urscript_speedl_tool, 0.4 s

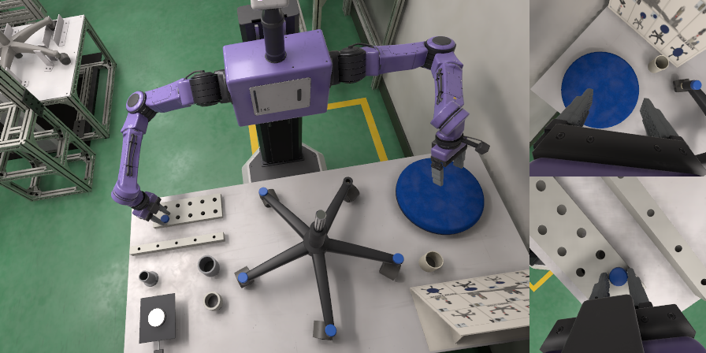R -509 1174 431, 28 95 -12, -38 0 -92, 34. L 483 960 471, 26 91 -33, -79 0 -61, 84. Base. Camera 1211, -8 89 45, 100 9 0

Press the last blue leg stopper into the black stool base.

speedl(in_tool([0.018, -0.001, -0.035, 0.00, 0.00, 0.00]), a=5) # right
rq_move(254) # right
speedl(in_tool([0.000, 0.000, 0.000, 0.00, 0.00, 0.00]), a=5) # left
rq_move(27) # left
set_base([0.000, 0.000, 0.000])
